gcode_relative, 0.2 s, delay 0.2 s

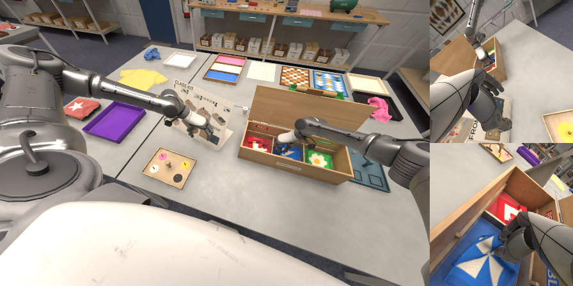R 670 -185 38, 0 -22 -98, -2 98 -22, 2, tips 17 41 133, 23 58 135, 6 60 135, -12 61 131. L 520 252 164, 0 0 -100, -26 97 0, 65, tips 12 -10 134, 25 -92 135, 6 -91 135, -11 -93 132. Base. Head 20 54. Camera 125 26 742, 54 20 -82, 34 -94 0

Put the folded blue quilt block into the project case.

T1 G91 G1 X0.4 Y-0.4 Z0.9 A1.3 B0.1 C0.0 S21.4
T1 M100 (index) -0.5 -1.3 -0.2
T2 G91 G1 X0.0 Y0.0 Z0.0 A0.0 B0.0 C0.0 S65.5
